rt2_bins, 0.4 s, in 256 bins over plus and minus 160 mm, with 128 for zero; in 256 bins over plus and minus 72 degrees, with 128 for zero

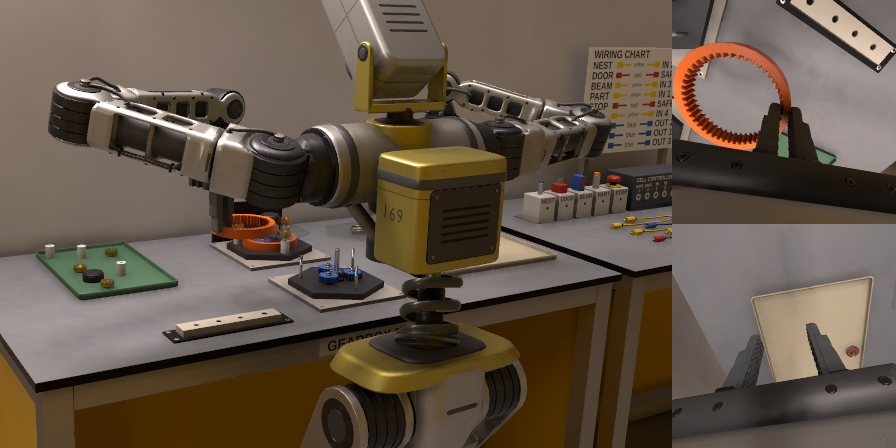R 319 -332 1020, 0 0 -100, 100 0 0, 50. L 333 155 996, 0 0 -100, -23 97 0, 11. Base. Camera -1069 890 1409, 79 -56 -25, -57 -82 4

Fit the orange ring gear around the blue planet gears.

0 128 129 128 128 128 128 139 128 129 128 128 128 128 255 134 128 121
